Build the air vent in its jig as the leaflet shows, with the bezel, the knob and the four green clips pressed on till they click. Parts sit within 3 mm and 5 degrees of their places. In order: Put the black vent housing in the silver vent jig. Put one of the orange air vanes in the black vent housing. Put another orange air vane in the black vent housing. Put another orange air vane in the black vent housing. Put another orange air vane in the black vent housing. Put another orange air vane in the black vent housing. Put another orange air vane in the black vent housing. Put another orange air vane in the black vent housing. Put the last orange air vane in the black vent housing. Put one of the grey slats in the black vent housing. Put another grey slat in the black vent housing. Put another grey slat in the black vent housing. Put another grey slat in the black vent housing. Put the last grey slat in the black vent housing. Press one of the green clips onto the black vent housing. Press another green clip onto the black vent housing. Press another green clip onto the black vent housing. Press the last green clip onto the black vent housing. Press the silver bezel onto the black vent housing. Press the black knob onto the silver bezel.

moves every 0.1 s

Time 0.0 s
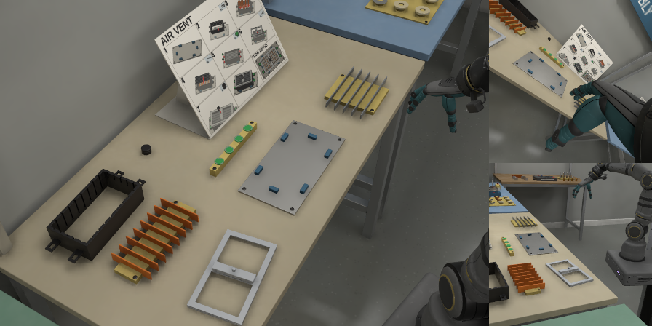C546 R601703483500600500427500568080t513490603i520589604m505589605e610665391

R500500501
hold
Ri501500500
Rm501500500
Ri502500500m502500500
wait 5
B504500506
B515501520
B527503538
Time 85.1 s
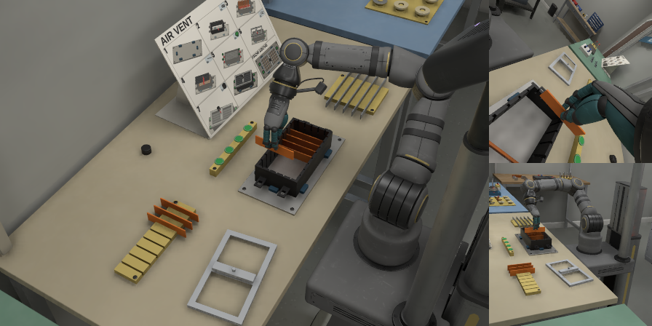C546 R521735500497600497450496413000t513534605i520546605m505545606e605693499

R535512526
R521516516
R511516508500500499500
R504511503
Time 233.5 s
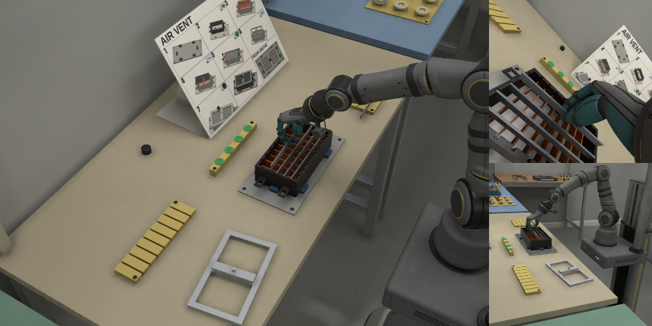C546 R528746512495600500414496551000t512532605i520544605m505544605e617668467

R500497500500502500500
R500497500
R500497500500502500500
hold
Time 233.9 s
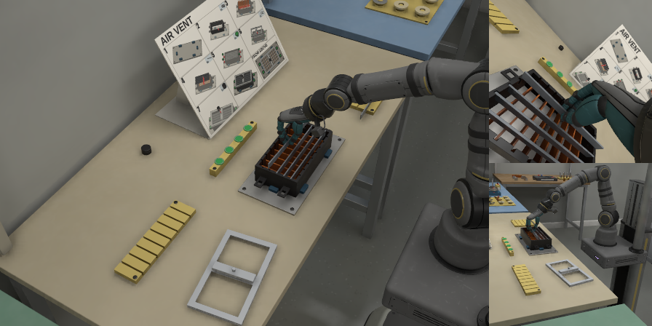C546 R528745512495600500415496552000t512532605i520545605m505544605e617668466

hold
R500500500
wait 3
R500500500500499500500
R499501500500497500500
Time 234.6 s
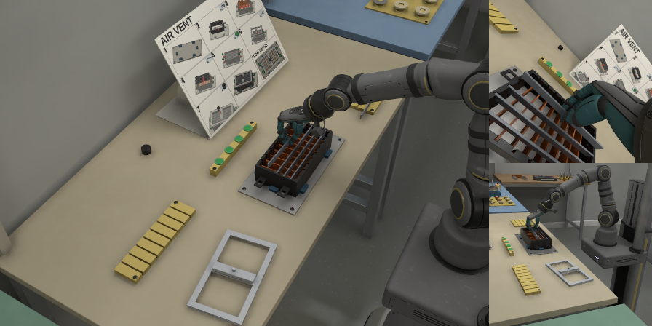C546 R528745512495600500415496553000t512532605i520545605m505544605e617668465

R499501500500496500500
R499501500500496500500t502506498m500497499
R499501500
R499502501
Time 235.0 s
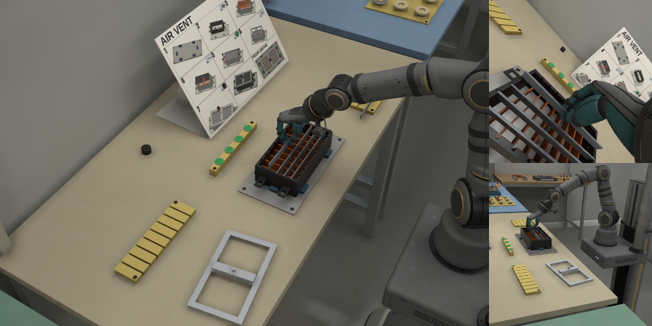C546 R527745511495600500413496549000t512532605i520545605m505544605e617668467

R499502501
R499503501
hold
R500503500
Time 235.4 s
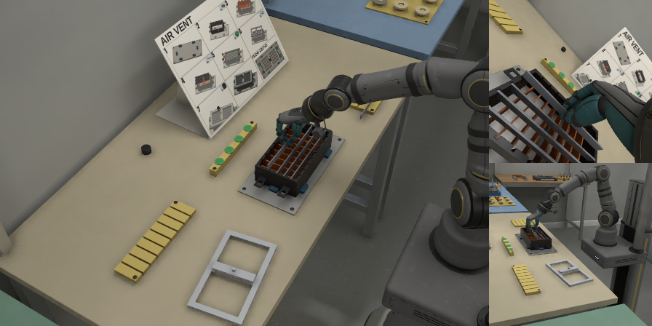C546 R527746511495600500413496549000t512533604i520545605m505544605e617668467

hold
hold
hold
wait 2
R500500500
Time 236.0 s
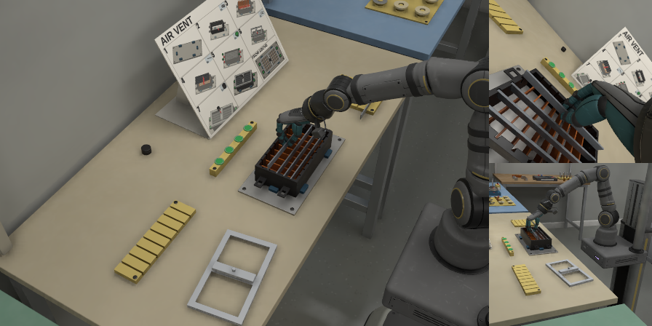C546 R527746511495600500413495549000t512533604i520545605m505544605e617668467

R500498500
R500497501
R500497501499499500500
R501497501500498500500
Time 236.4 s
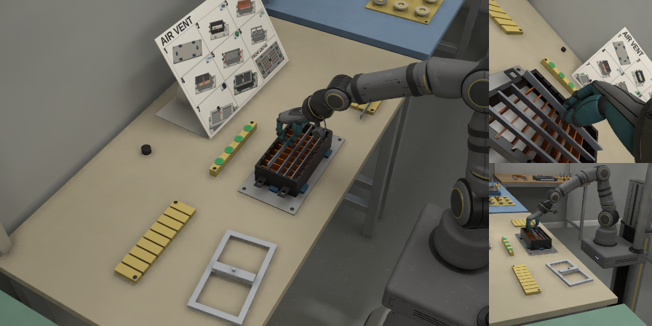C546 R527745511495600500413496549000t513533604i520545605m505544606e617668467

R501497501500497500500
hold
hold
R500500501t500505498m500496498
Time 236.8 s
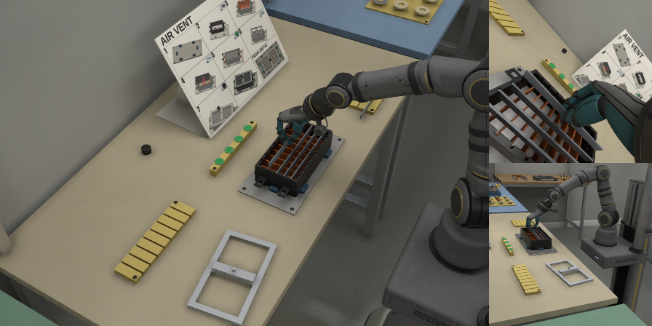C546 R528745512495600500412496547000t513533604i520545605m505544606e618668468

hold
hold
hold
R500501500500499499500
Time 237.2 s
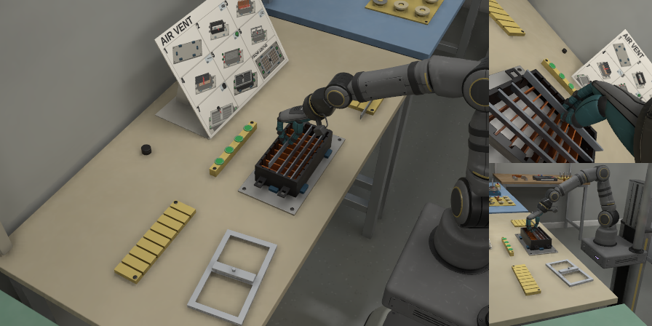C546 R528745512495600500412496546000t512532604i520545605m506544605e618668468

R499501500501499499500
R499502500
R499502500
R500503500
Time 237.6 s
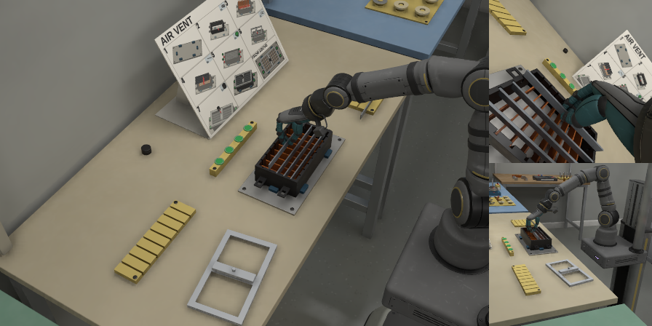C546 R527745512496600500411496546000t512532604i520545605m506544605e617668468

R499503501
R499503501
R500503501
hold
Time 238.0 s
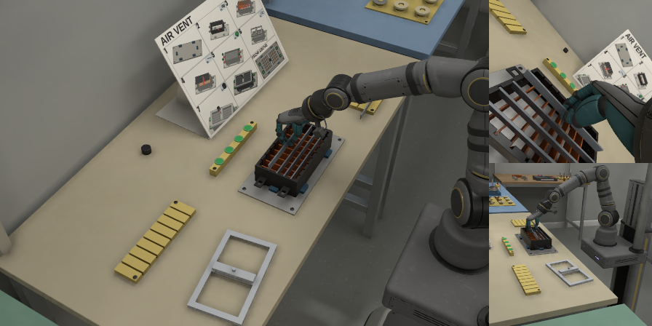C546 R527746512496600500411496546000t512532604i520545605m506544605e617669468

hold
R500502500
hold
hold
R500502501
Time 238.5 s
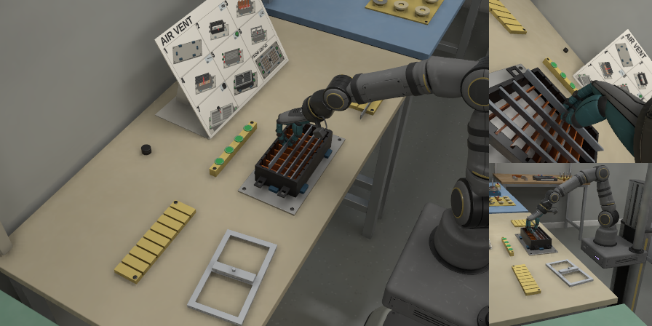C546 R527746512496600500411496546000t512532604i520545605m506544605e617669468

hold
R501502501
hold
R500503501
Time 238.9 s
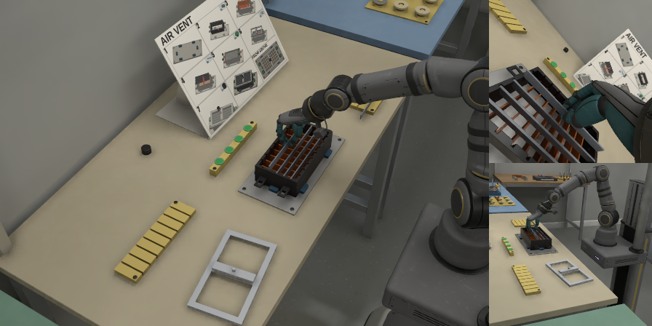C546 R528747512496600500411496546000t512532604i520545605m506544605e617669468

hold
R499502501499500501500
R500502501
hold
